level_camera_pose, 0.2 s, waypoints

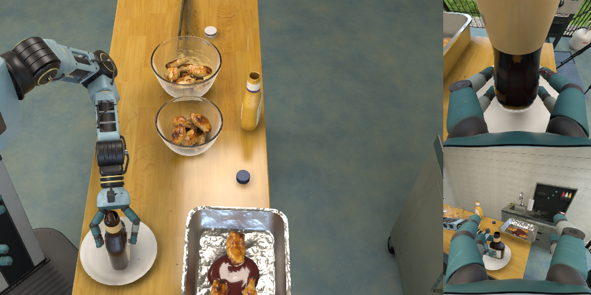R -403 1034 586, 94 7 33, 34 -13 -93, 112, tips 19 -66 131, 19 66 131, -19 66 131, -19 -66 131. L -230 1363 745, 10 57 -81, -99 0 -12, 67, tips 19 42 131, 19 -41 131, -19 -41 131, -19 42 131. Camera 1438, 2 79 61, 100 -3 0
R399758396594507533534487407112t500500500i500500500m500500500r500500500 L442841436510557419401500488067t500500500i500500500m500500500r500500500

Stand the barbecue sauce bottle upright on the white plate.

R400758397594507533533487407112 L442841442510557418401500487078t500504500i500495500m500495500r500505500
